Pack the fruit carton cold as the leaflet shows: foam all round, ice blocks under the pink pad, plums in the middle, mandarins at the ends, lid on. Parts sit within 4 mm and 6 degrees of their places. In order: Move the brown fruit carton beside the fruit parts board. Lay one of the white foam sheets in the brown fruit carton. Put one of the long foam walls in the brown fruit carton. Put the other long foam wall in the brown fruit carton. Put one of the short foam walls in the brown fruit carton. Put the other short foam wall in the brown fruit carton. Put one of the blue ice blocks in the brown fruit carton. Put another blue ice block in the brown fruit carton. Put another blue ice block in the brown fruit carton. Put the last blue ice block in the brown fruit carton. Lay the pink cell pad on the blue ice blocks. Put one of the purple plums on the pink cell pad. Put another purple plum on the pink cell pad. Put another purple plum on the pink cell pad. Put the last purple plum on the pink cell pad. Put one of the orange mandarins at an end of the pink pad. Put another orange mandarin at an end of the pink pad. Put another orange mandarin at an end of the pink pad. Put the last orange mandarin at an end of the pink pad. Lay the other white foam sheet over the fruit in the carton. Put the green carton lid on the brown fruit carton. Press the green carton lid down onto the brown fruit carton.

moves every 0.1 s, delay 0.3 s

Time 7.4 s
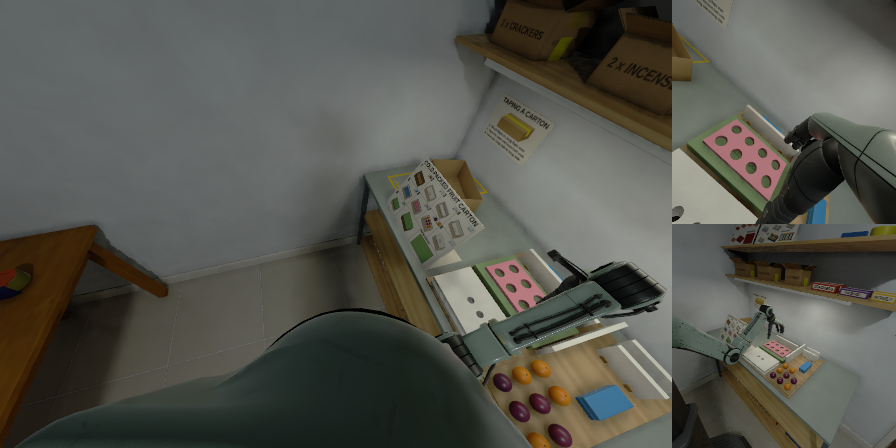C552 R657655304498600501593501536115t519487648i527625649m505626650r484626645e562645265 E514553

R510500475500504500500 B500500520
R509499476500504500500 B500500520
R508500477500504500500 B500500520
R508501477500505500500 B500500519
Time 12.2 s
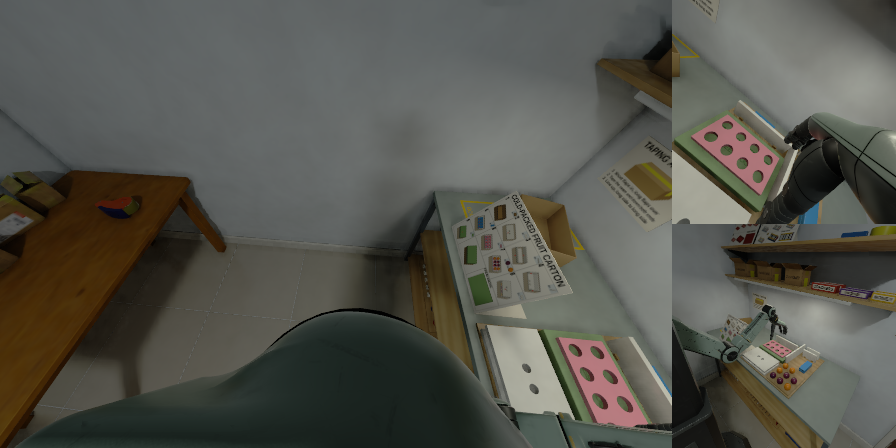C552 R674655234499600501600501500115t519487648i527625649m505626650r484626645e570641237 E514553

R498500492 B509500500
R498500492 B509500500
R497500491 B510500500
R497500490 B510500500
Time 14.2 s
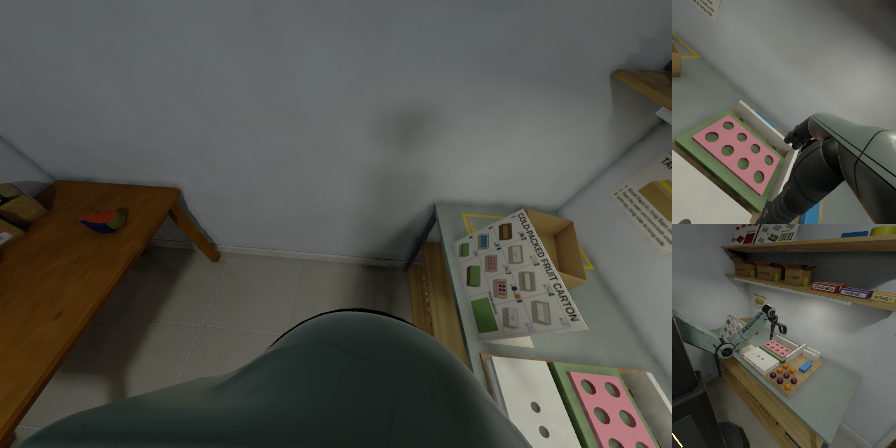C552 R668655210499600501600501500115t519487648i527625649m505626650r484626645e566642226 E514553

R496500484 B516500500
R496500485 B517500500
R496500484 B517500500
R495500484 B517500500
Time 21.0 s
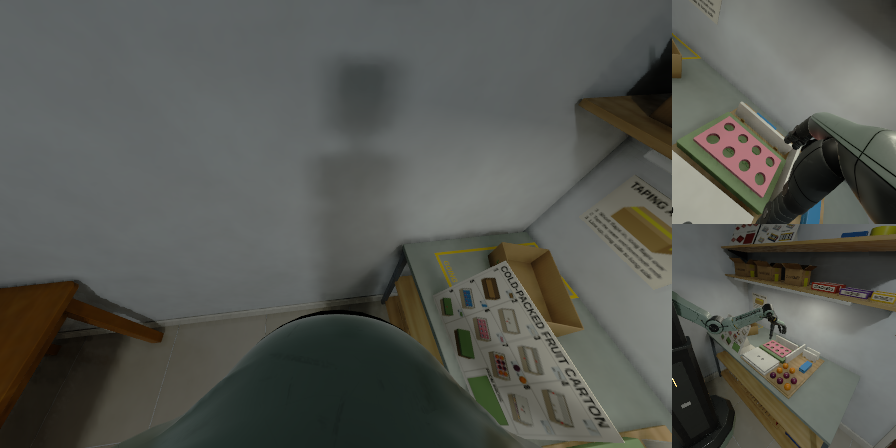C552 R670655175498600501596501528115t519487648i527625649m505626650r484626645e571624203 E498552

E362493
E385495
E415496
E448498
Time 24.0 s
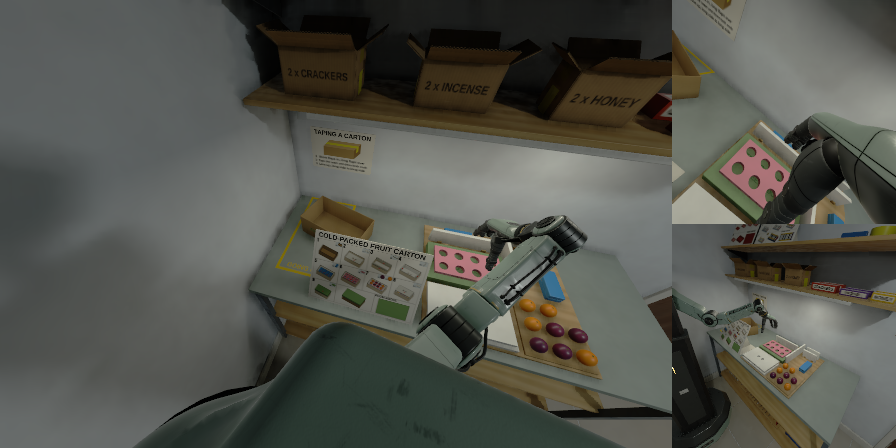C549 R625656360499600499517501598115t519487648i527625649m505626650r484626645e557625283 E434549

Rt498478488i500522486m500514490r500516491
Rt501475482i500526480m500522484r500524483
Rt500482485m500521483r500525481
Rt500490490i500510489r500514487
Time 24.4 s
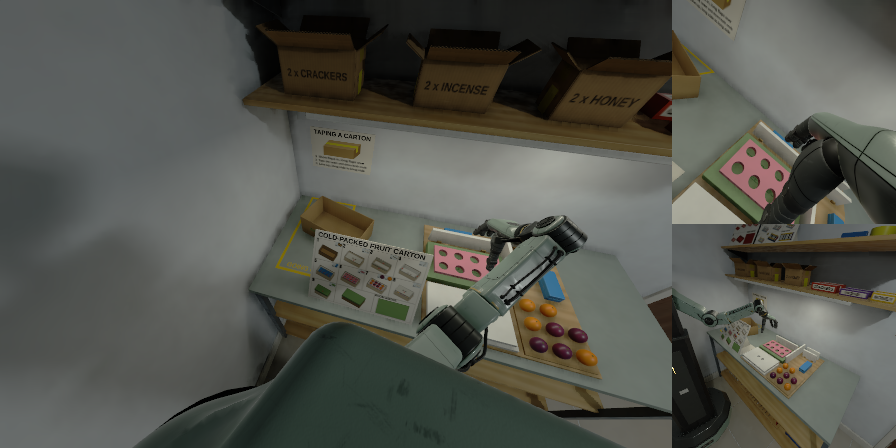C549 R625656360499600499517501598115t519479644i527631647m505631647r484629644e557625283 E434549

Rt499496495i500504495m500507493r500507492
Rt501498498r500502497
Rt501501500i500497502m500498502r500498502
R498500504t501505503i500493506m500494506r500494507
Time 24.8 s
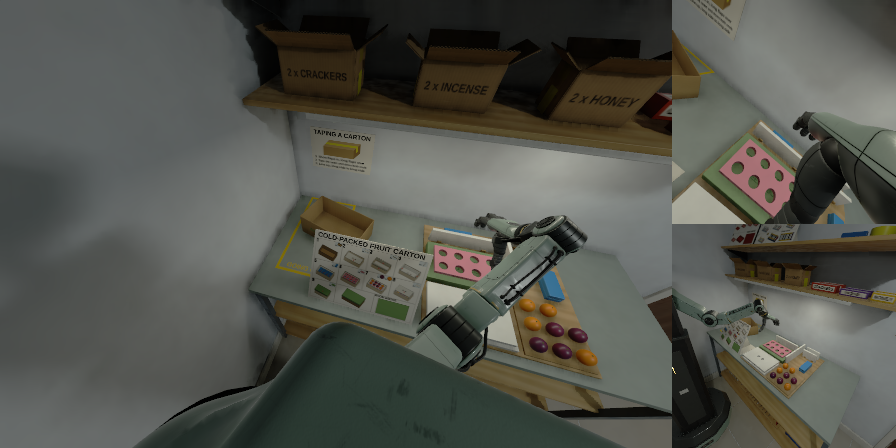C549 R625656360499600499517501598115t519457627i527654628m505654629r484655624e557625283 E434549

R495501509500501500500t500508508i500490509m500490509r500490509
R491502515500502500500t500511510i500490510m500489510r500489510
R487503521500503500500t500512509i500489509m500489509r500489509
R484503527500503500500t500511507i500489508m500489508r500489508
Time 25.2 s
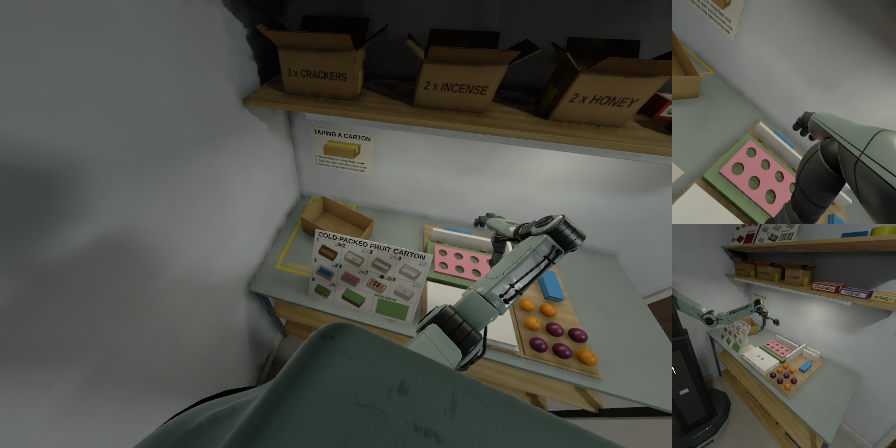C549 R625656361499600499518501598115t520459628i527650630m505651632r484652627e556625283 E434549

R481504532500504500500i500488508m500489508r500489507
R477506536500505499500t500505503i500489507m500489507r500489507
R474507538500505499500t500503502i500489507m500489506r500489506
R470508537501505500500t500503501i500489504m500488503r500488504
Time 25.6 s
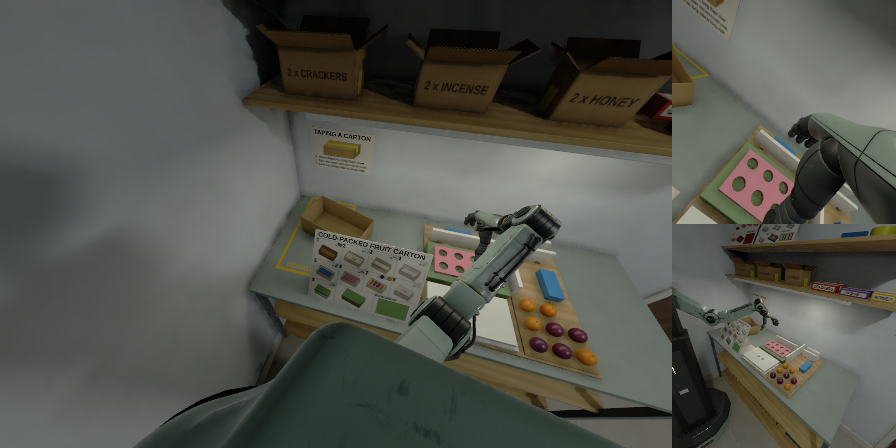C549 R619658371498600499522502597115t519473639i527637642m505637643r484638639e553625288 E434549

R468507535501505500500t500505503i500489503m500489501r500488501
R467508532500504499500t500507504i500492501m500495500r500494500
R466507530500504499500t500509505i500495500m500495500r500496500
R464508527501504500500t500511504i500498500r500498500
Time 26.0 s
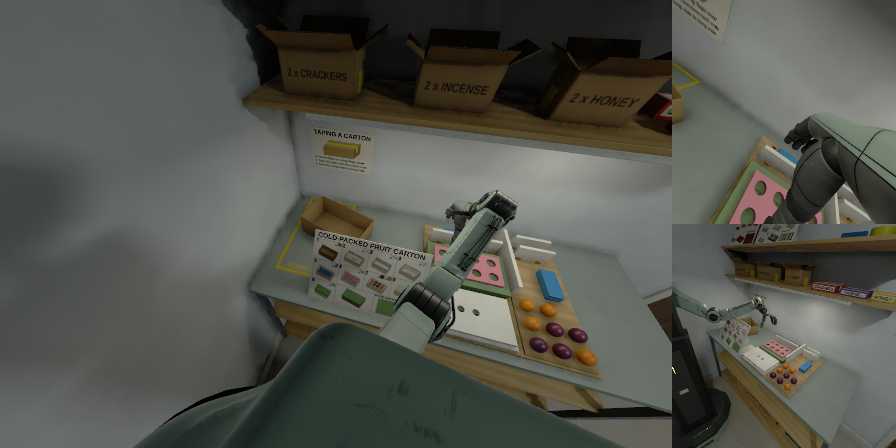C549 R607661387498600499530502595115t519478642i527623649m505623650r484623645e546625296 E434549

R462507524501504500500t500512503
R461508521500504500500t500502500i500498500
R460508519500503500500t500512503i500492501m500495500
R459509516500503500500t500503500i500501500m500499500
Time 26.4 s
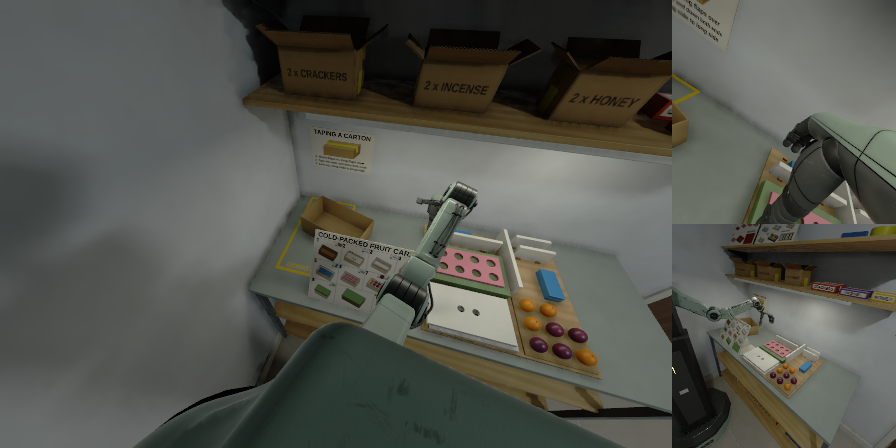C549 R592665400498600499536502593108t519489648i527616650m505617650r484617645e537626302 E434549

R459510514500503500500i500503500m500501500
R459508514500503500500
R459508513500503500500
R460507513500503500500
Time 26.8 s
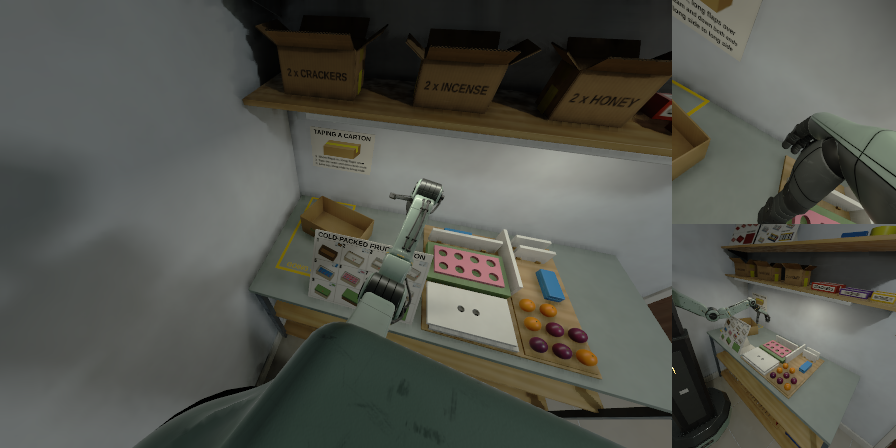C549 R574668408498600499541502591096t520498650i527613650m505614650r484617645e527630305 E434549

R460508513500502500500
R459508513500502500500
R459509513500503500500
R459508514500503500500
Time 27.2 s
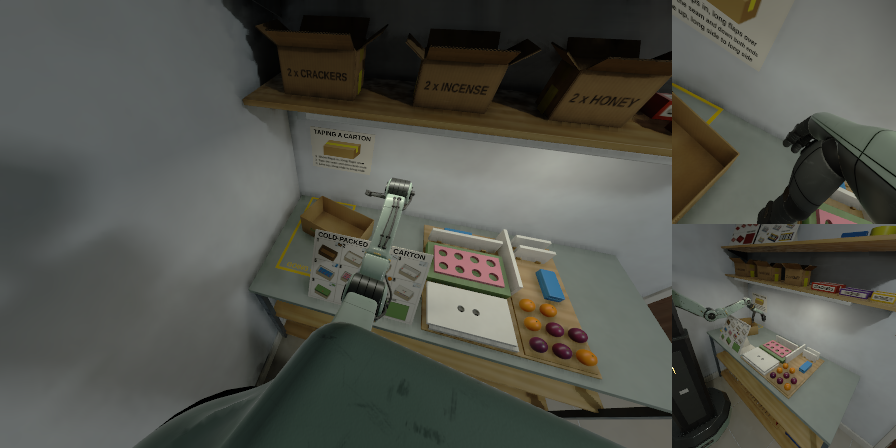C549 R556672415498600499545502589100t520496649i527616650m505616650r484617645e517633307 E434549

R459508514500503500500
R460507514501503500500
R461508513501502500500
R461507513500502500500
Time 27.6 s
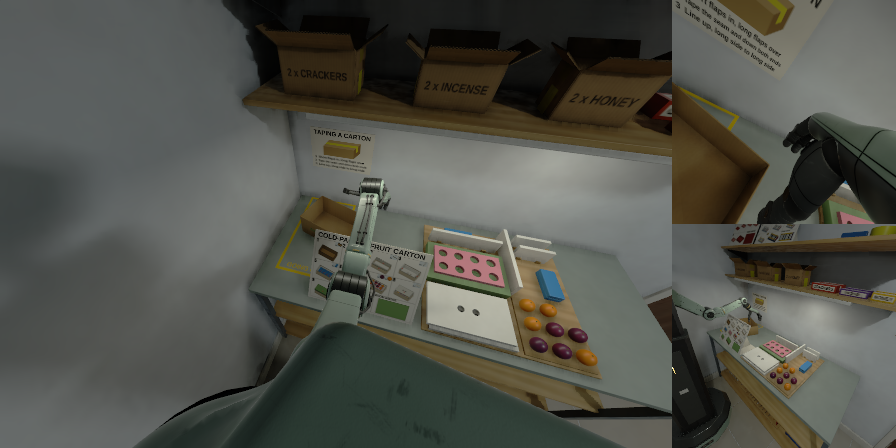C549 R538676421498600499549502587101t520496649i527616650m505616650r484617645e507634310 E434549

R460506512500503500500
R461507512500503500500
R463509511500503500500
R469507510
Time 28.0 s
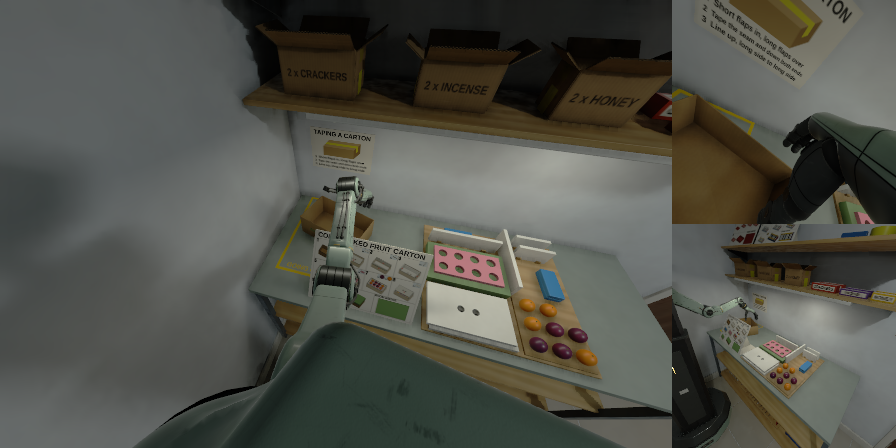C549 R520679427498600499553502585101t520496649i527616650m505616650r484617645e498632313 E434549

R475506508501501500500
R482504506500501500500
R487501504500501500500
R494500502
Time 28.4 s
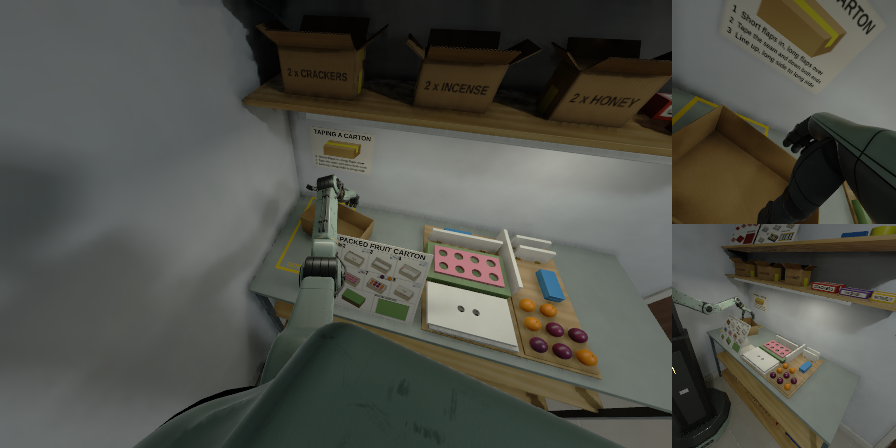C549 R506683431498600499556502583101t520496649i527616650m505616650r484617645e490628318 E434549

hold
R500500500
hold
hold
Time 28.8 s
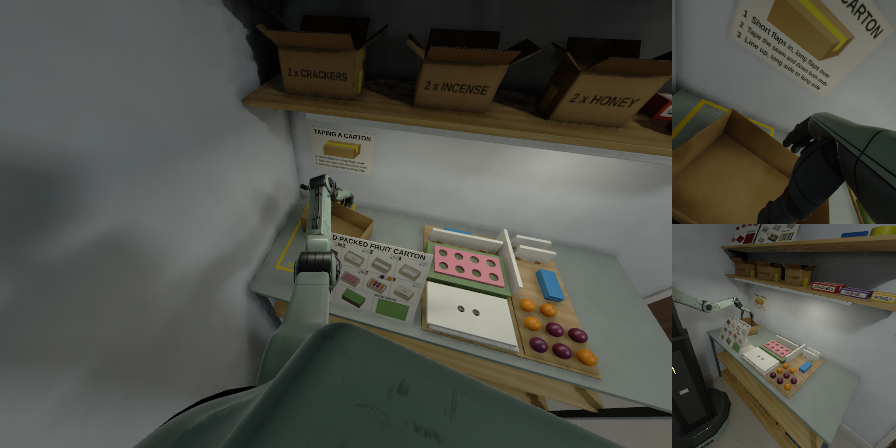C549 R501684433498600499557502582101t520496649i527616650m505616650r484617645e487625320 E434549

R500503500
R500508500
R500514500
R500519500
R500522500
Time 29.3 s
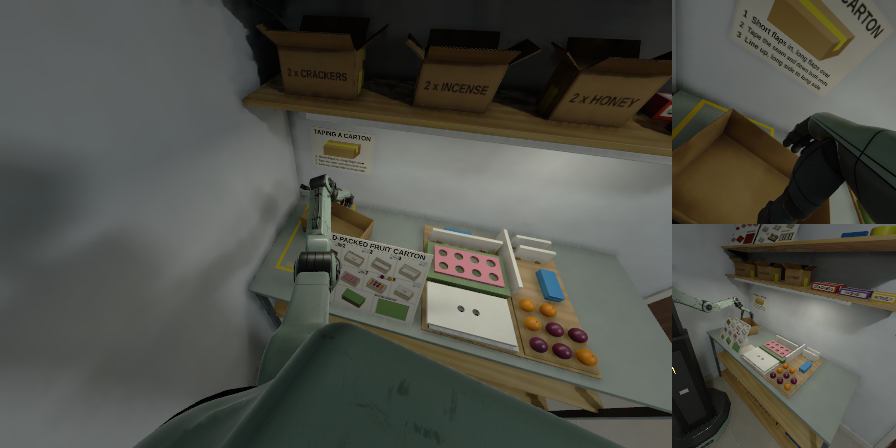C549 R501684433498600499557502582101t520496649i527616650m505616650r484617645e487625320 E434549

R500524501
R500523501
R501520501
R501516500
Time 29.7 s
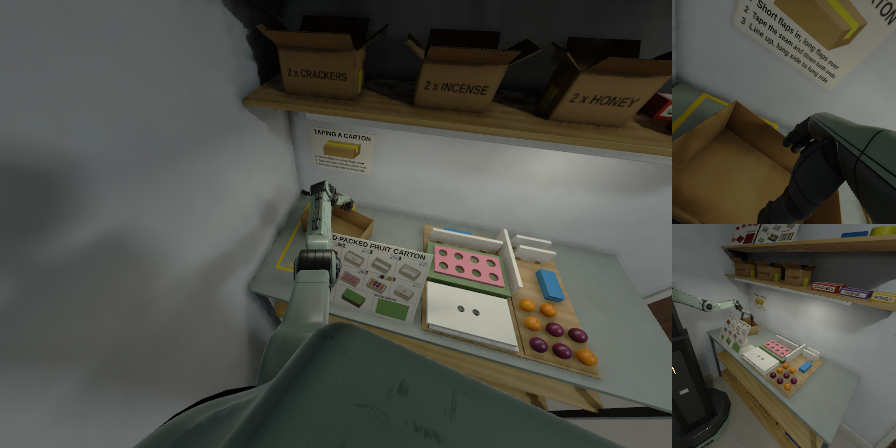C549 R501692433498600499557502582101t520496649i527616650m505616650r484617645e487623321 E434549

R500511500
R500505499
hold
hold
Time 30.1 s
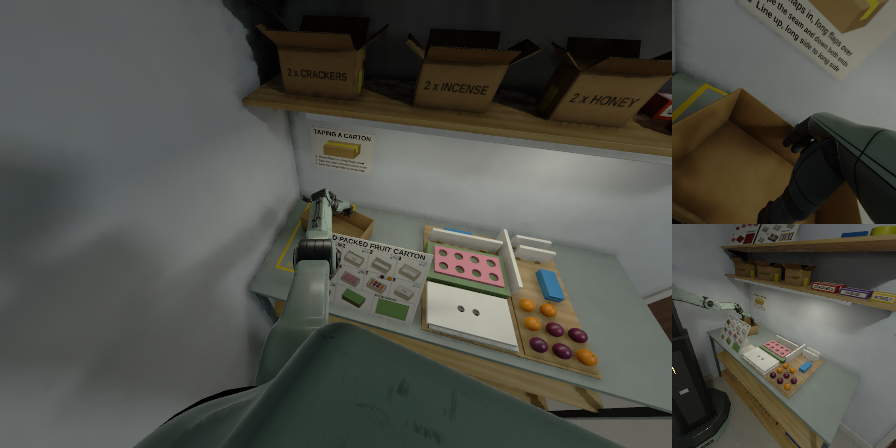C549 R501701434498600499557502582101t520496649i527616650m505616650r484617645e487617325 E434549

R500500500
hold
hold
Rt500499500i500501500m500501500r500501500
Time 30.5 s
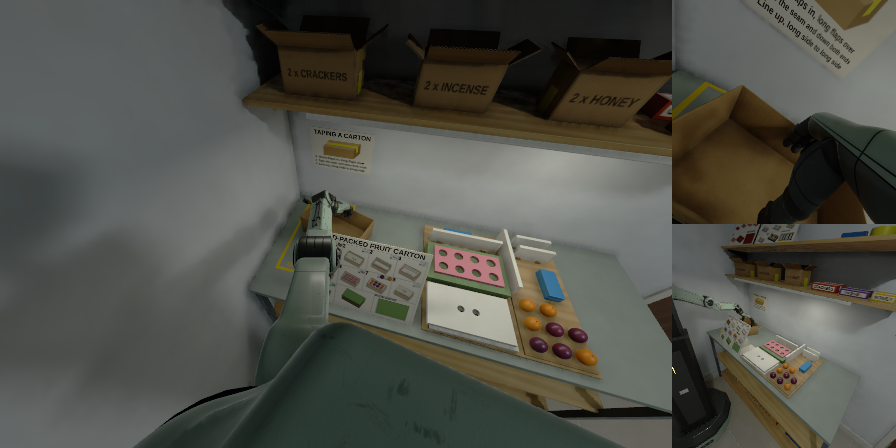C549 R501703433498600499557501582101t520496649i527616650m505616650r484617645e487616325 E434549

Rt500495500i500505500m500505500r500505500
Rt500492499m500508500r500508500
Rt500490498i500509498m500510499r500510499
Rt500490496i500510496m500511497r500511497
Rt500491496i500510495m500510496r500509496
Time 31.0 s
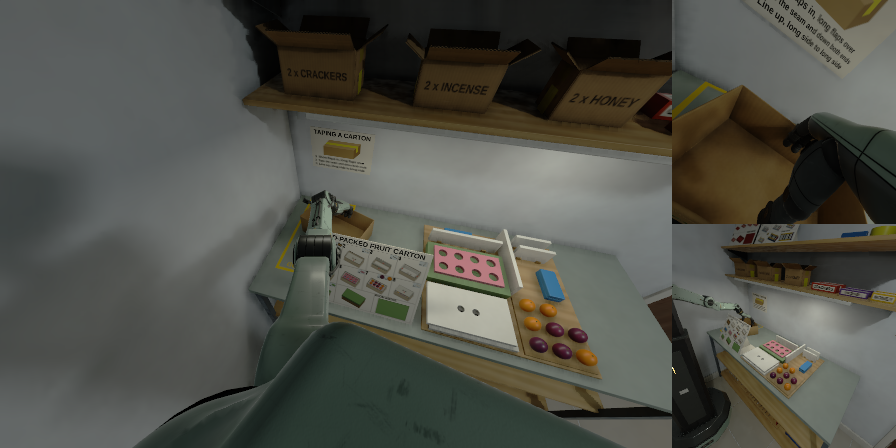C549 R501703434498600499557501582104t519495649i527618650m505618650r484618645e487616326 E434549

Rm500508496
Rt500496498m500506497
Rt500495498m500507497
Rt500493497i500501500m500508497
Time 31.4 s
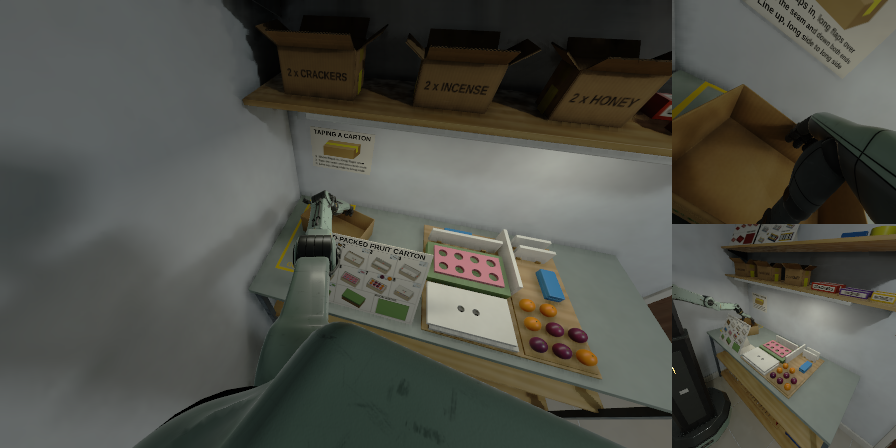C549 R501703433498600499557501582115t520484646i527629647m505629648r484631643e487616325 E434549

Rm500508497
Rt501491496m500509497
Rt501490496m500510497
Rt501489496
Rt501489496m499511497
Rt501488495m499512497
Rt501487495m499513497
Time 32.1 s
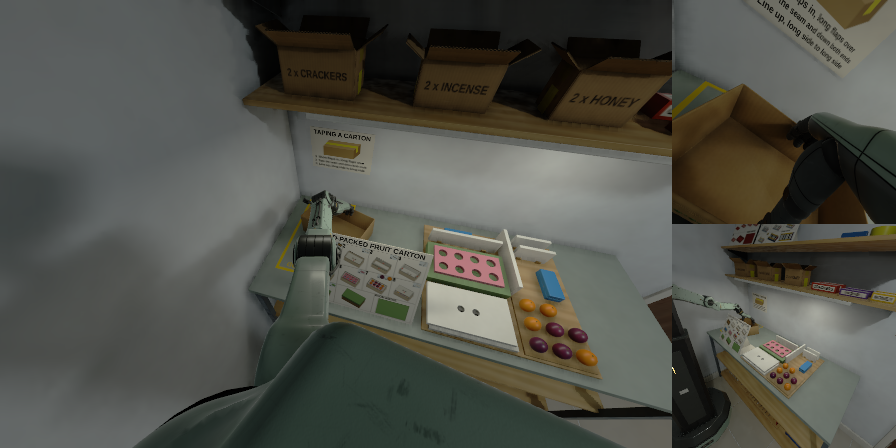C549 R501703433498600499557502582115t519484645i527633645m506630646r484634641e487615326 E434549

Rt501486494m499513496
R499498500t501492496i500498500m499505498
Rt501498499i500496501m499501499
Rt501504501i500494502m499499500
Rt501511503i500492503m500498501
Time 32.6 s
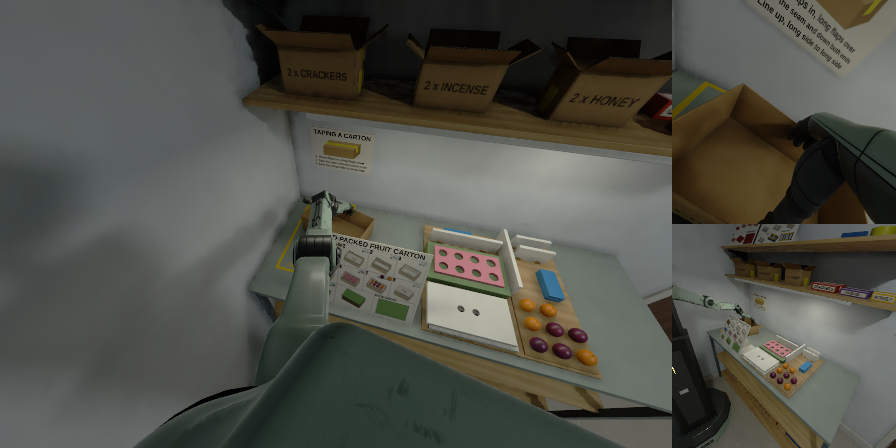C549 R501703433498600499557502582115t519484645i527633645m506631647r484634641e487616325 E434549

Rt500511502i500493502
R500498500t500491498i500506498m500504499
R500494500
R500489499
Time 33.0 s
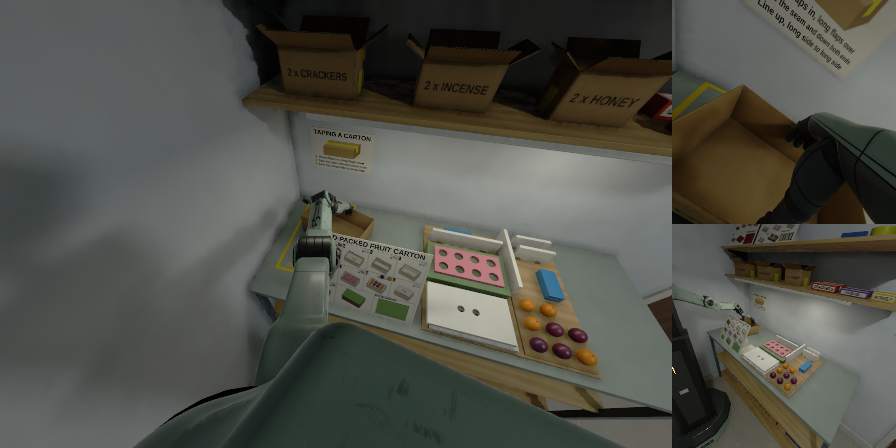C549 R501702434498600499557501582115t519489646i527627647m505629646r484634641e487616325 E434549

R500486499t500494498m500503499
R500486500t500494498m500504499
R500487500t501493497m500505499
R500491499t501492497m500506499
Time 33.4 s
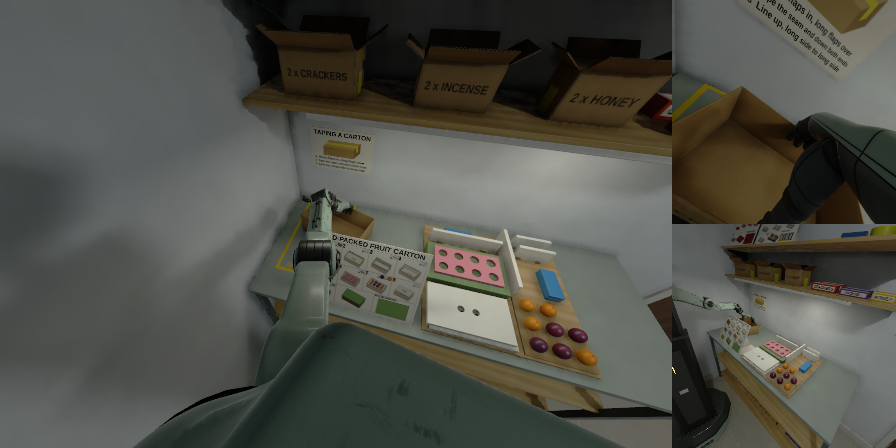C549 R501700433498600499557501582115t519484645i527632645m505630646r484634641e487620323 E434549

Rm500507498
Rt501491497
Rt501491496m499508497
Rt501490496m499509497
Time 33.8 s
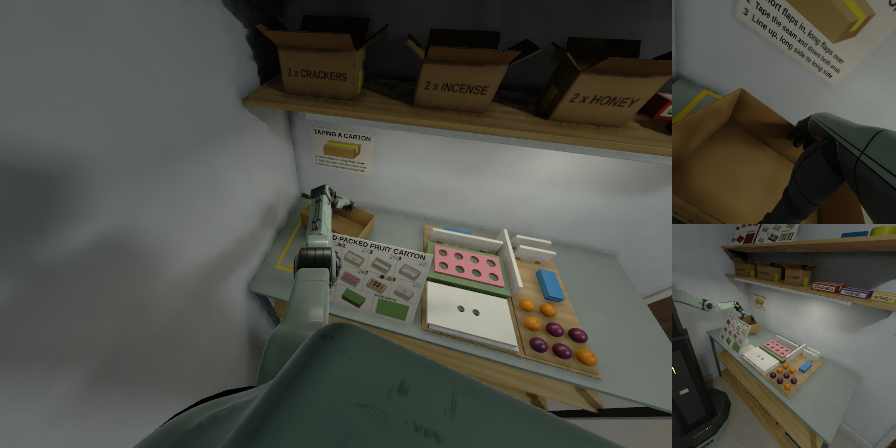C549 R501695433498600500557501582115t519483645i527632645m505630647r484634641e487623321 E434549

Rt501487494i500503498m499513495r500503498
Rt502482490i500507495m499517491r500507496
Rt503480489i500506496m499519490r500506496
Rt501479487m499522489
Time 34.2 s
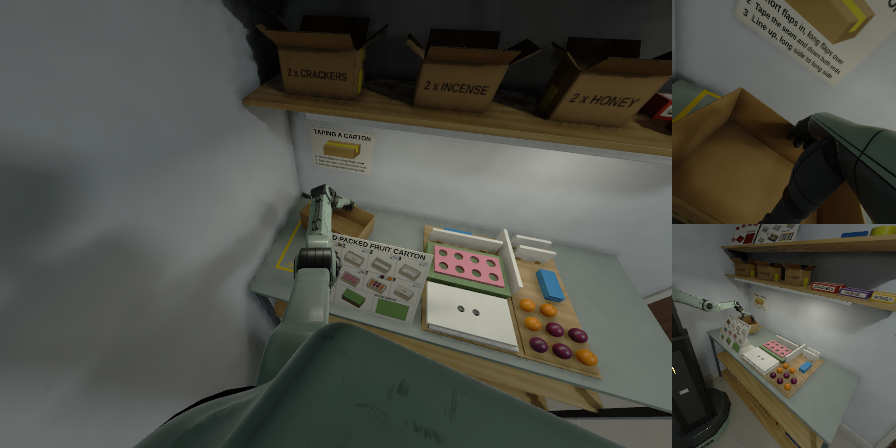C549 R501695433498600499557502582115t519483644i527632645m505629647r484634641e487623321 E434549

Rt500477486m499520492
Rt500483491m499513496
Rt501484492m499511497
Rt502485493
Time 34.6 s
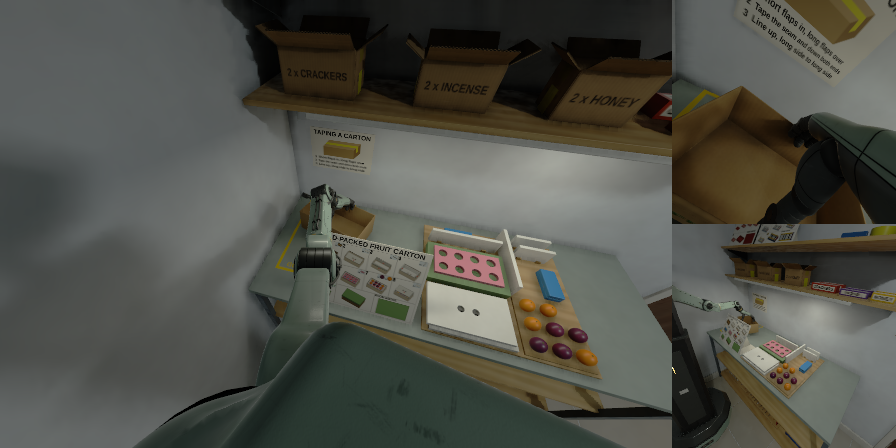C549 R501695433498600499557502582115t519484644i527638641m506629644r484639637e487623321 E434549

Rt501488495
Ri500498501m499509498
Rt501495498i500495502m499507498
Rt501496498
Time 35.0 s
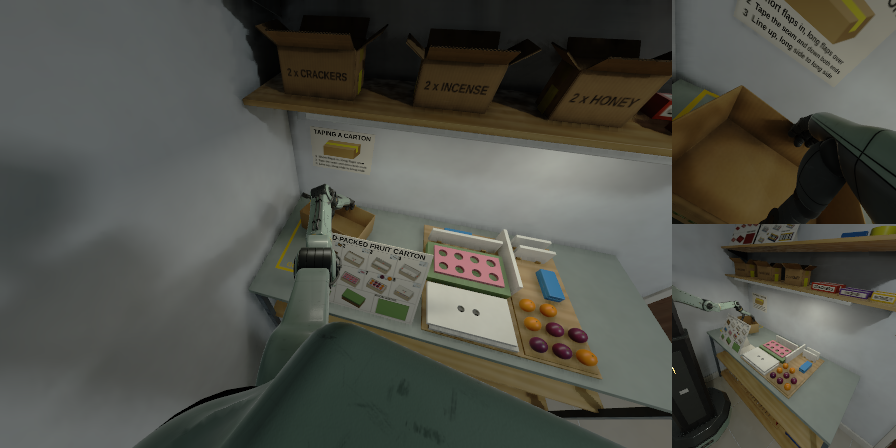C549 R501695433498600499557501582115t518483643i527639641m506629644r484640637e487623321 E434549

Rt501494497i500498500m500508498
Rt501492497i500501500
Rt501490496i500503499m500508498
Rt501489496
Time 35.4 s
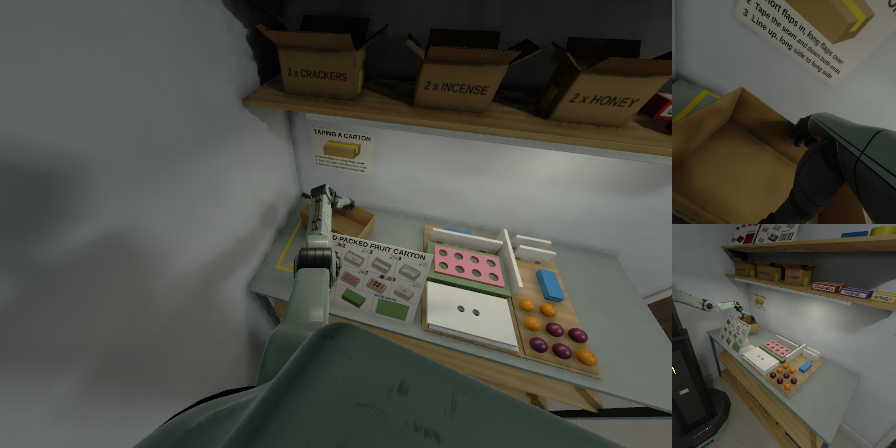C549 R501695433498600499557501582115t519485644i527635642m505630644r484640637e487623321 E434549

Ri500502499m499509497
Rt501490496
hold
Rt501489496m500510497
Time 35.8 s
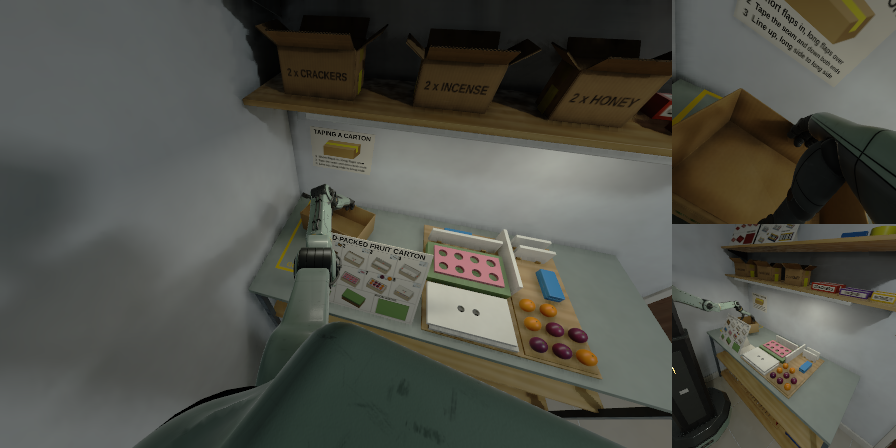C549 R501695433498600499557502582115t519485643i527637642m506630644r484640637e487623321 E434549

hold
hold
hold
hold
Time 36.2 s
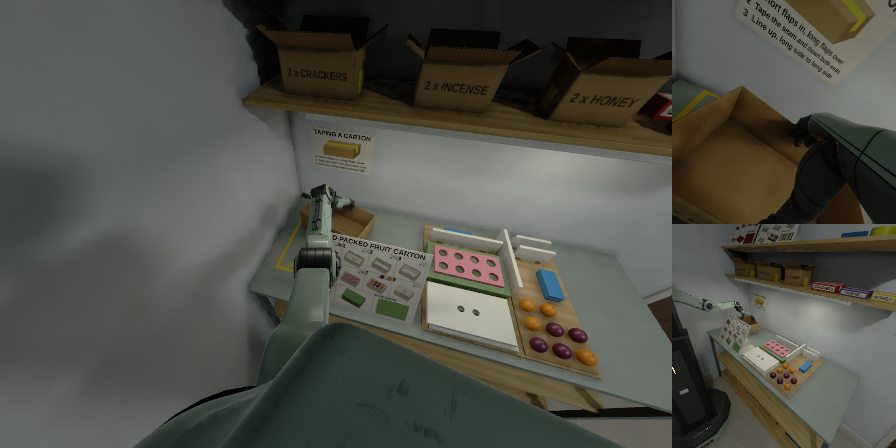C549 R501695433498600499557502582115t519484643i527638641m506629644r484640637e487623321 E434549

hold
hold
hold
hold
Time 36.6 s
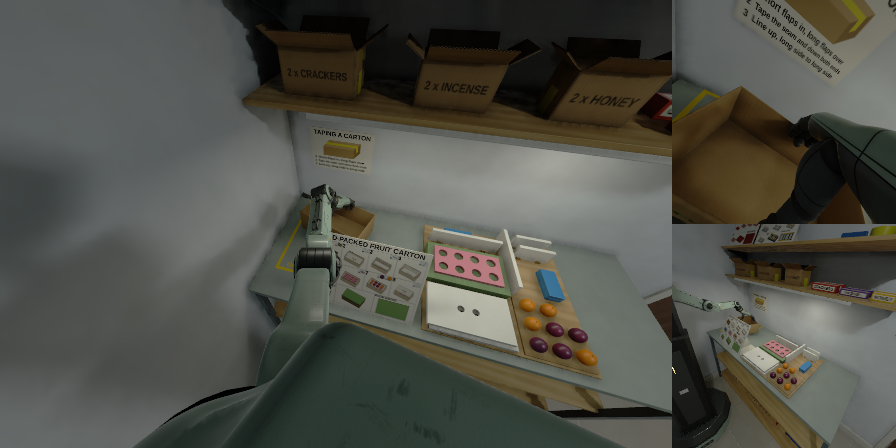C549 R501695433498600499557502582115t519484643i527638641m506629644r484640637e487623321 E434549

Ri500501499
hold
Ri500501500
hold
hold
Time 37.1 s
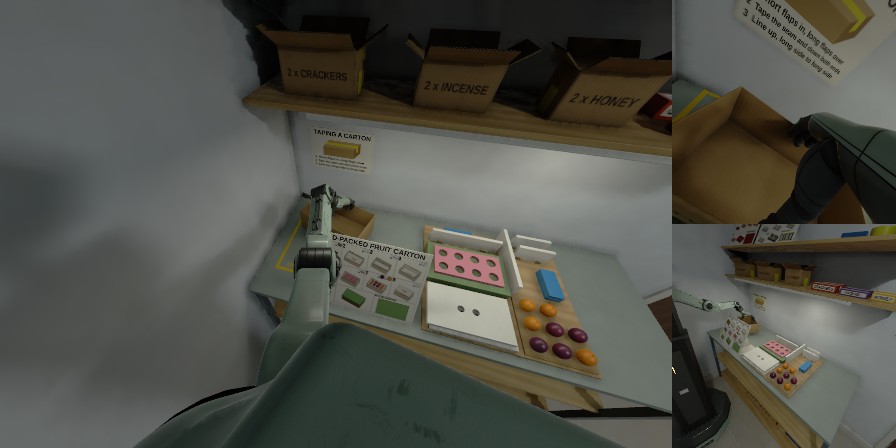C549 R501695433498600499557502582115t519484643i527638640m506629644r484640637e487623321 E434549

hold
hold
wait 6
R500501500
R500506500e500507500
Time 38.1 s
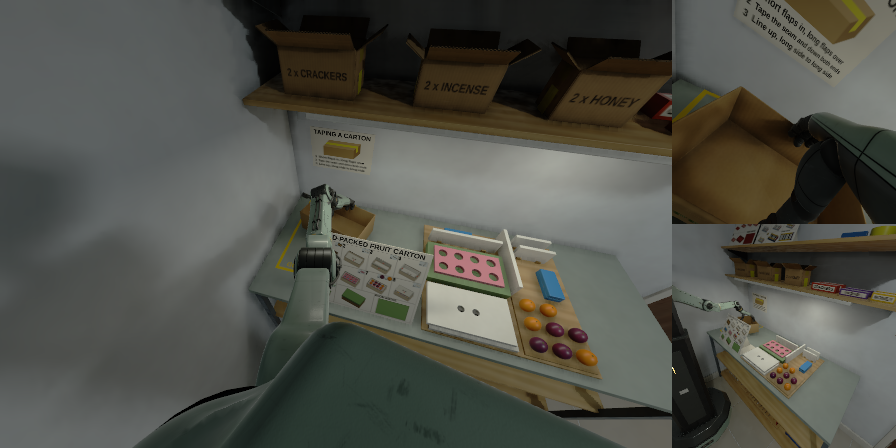C549 R501695433498600499557502582115t519484643i527639641m506629644r484640637e487623321 E434549

R500512500e500515499
R500514500e500517499
R500508500
hold
hold
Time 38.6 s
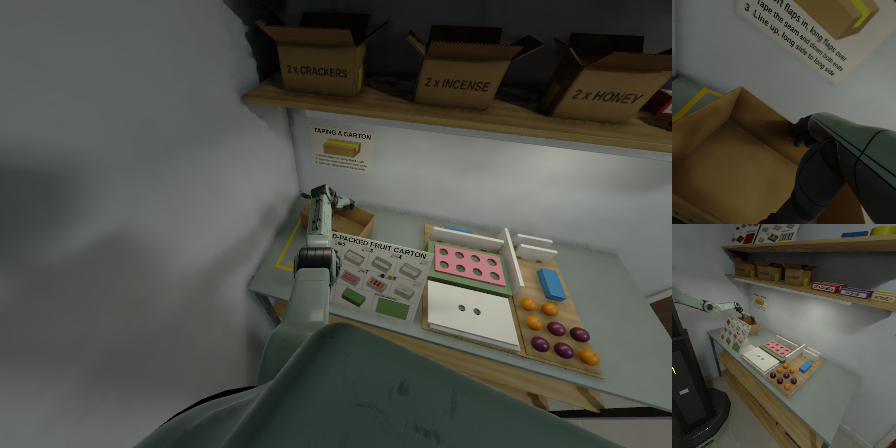C549 R501695433498600499557502582115t519484643i527639641m506629644r484640637e487622321 E434549

hold
hold
hold
R500502500
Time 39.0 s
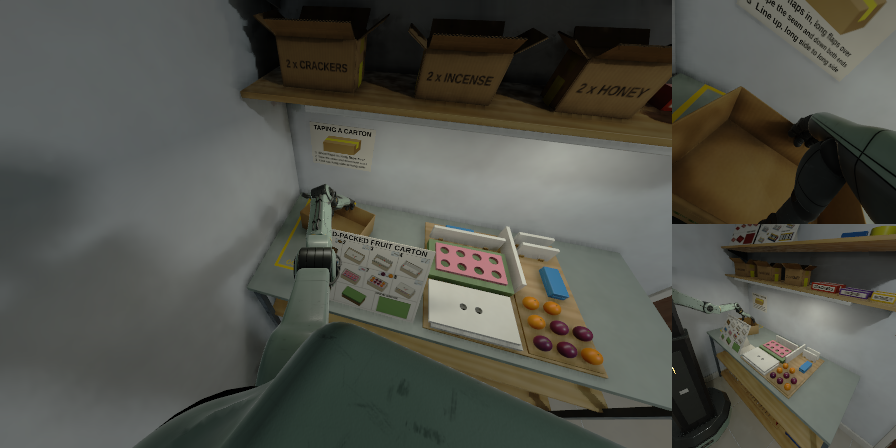C549 R501695433498600499557502582115t519484643i527639641m506629644r484640637e487622321 E434549

R500504500
R500503500
hold
hold
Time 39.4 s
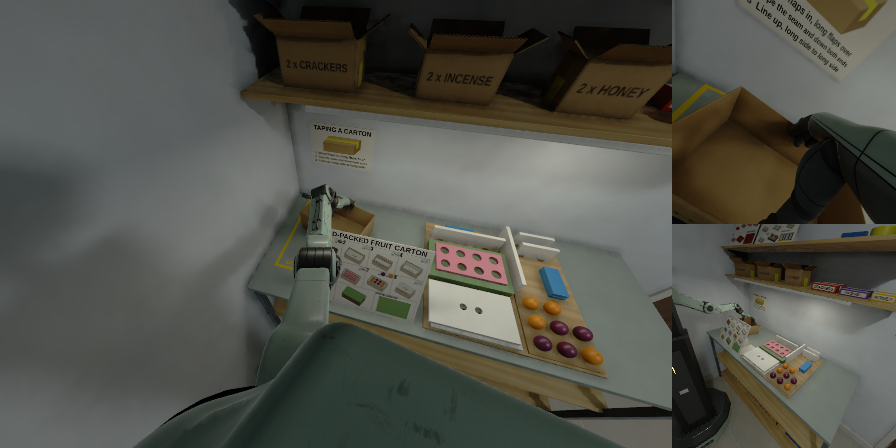C549 R501696433498600499557502582115t519484643i527639641m506629644r484640637e487622321 E434549

hold
hold
R500501499
hold
hold
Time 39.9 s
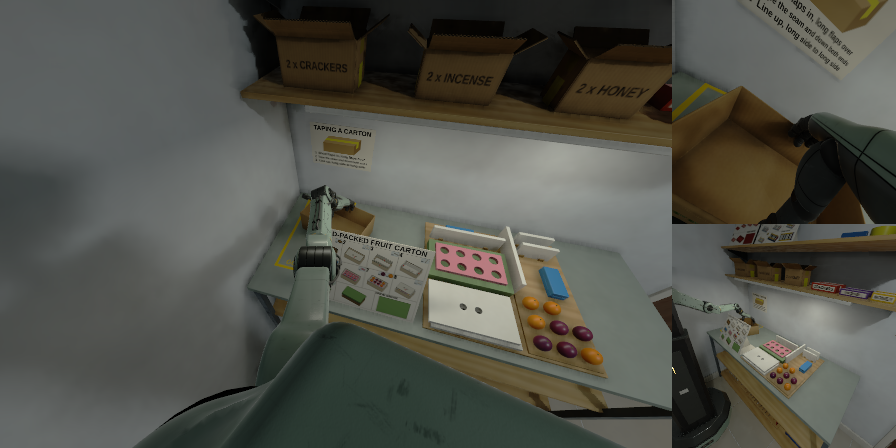C549 R501696434498600500557501582115t519484643i527639641m506629644r484640637e487622322 E434549

hold
Rt501493498i500493504m499503502r500489507
Rt501499500i500490505m499501502
Rt501505502i500487505m499499502
Rt501509502i500489503m499497501r500496502
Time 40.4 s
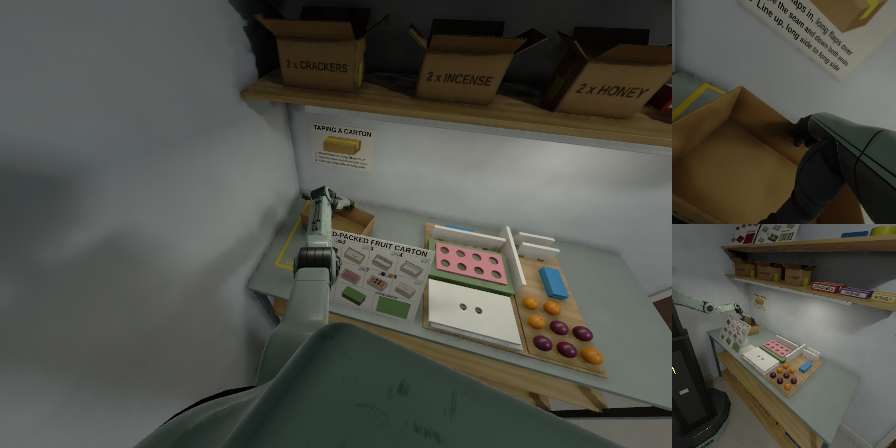C549 R501696433499600500557501582115t519484643i527639641m506629644r484640637e487622322 E434549

Rt500509503i500492503m500496502r500497502
Rt500507502i500495503m500496502
R500501501t500510503i500491505m500491503r500496501
R500504501t500489499i500495502m500502501r500498500
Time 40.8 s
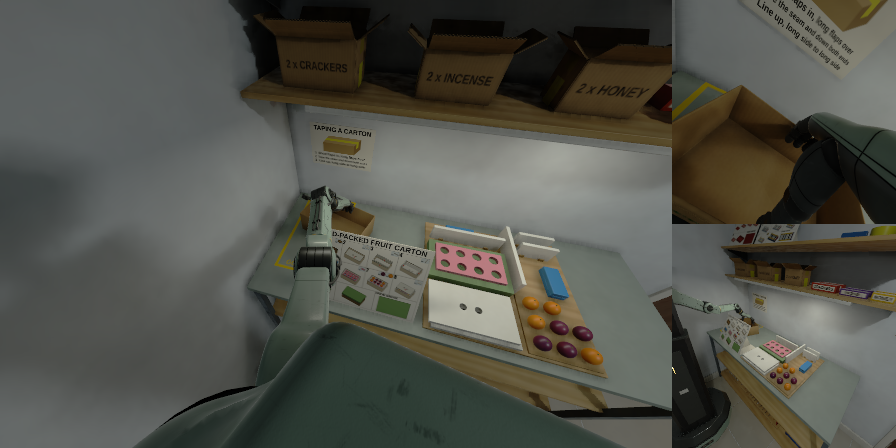C549 R501697433498600499557501582115t520491645i527624647m505628647r484629644e487622322 E434549

R500506500t500490500m500501501r500495500
R500509500t500493500m500499500r500495500
R500509500t500505501m500494500r500495500
R501507501t500505501m500494500r500496500
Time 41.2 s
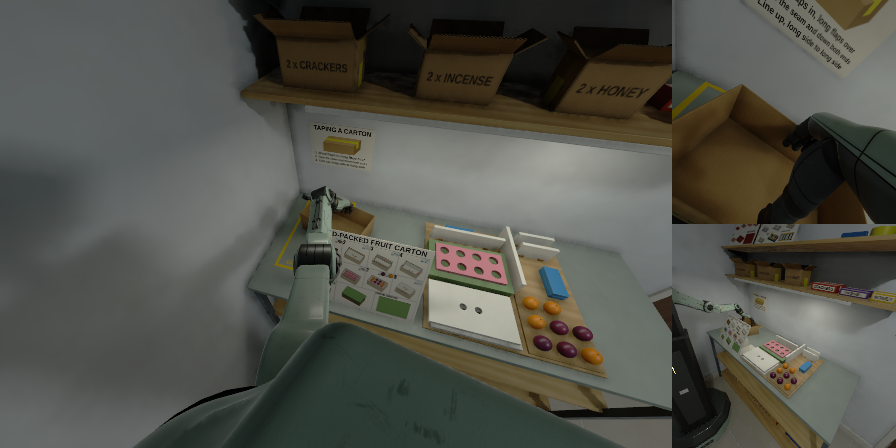C549 R501698434498600499557502582110t519491648i527616651m505624649r484625645e487621323 E434549

R501505501t500503501m500496501
Rt500504501
Rt500508501i500498500m500498500
R500500499t500515502i500494501m500496500
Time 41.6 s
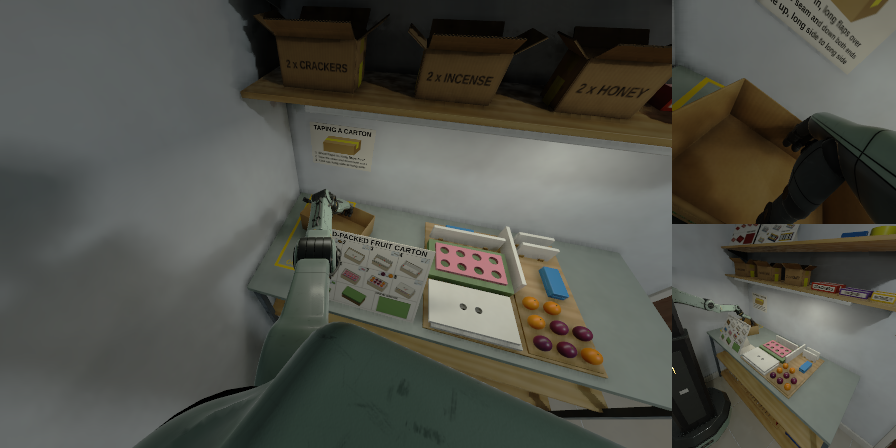C549 R501702434498600499557502582107t519491648i527617650m505619649r484619645e487617325 E434549

Rt500500499i500500499m500499500
Rt500496499i500502499m500501500
Rt500490499i500507499m500505500r500503500
Rt500490499i500505501m500508500r500506500
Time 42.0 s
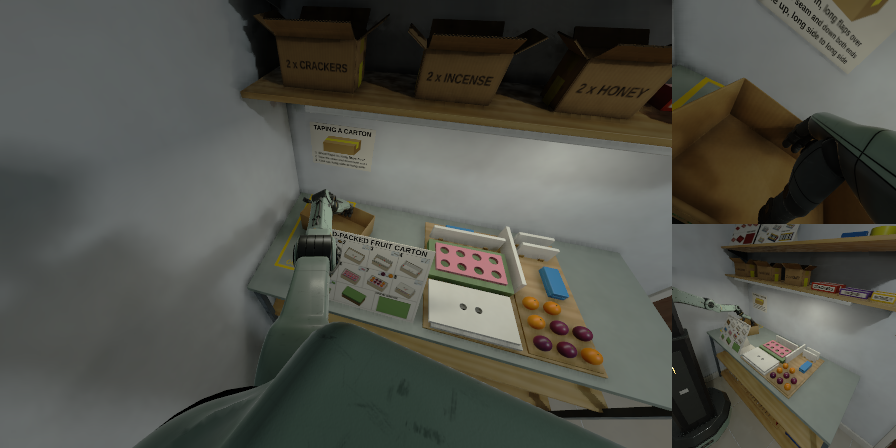C549 R501702434498600499557501582094t520502650i527613651m505616650r484618645e487615326 E434549

Rt500490498i500510499m500510499r500510499
Rt500489496i500510496m500511497r500511497
Rt500490494i500515493m500511495r500511495
Rt500488493i500512493m500511493r500510494
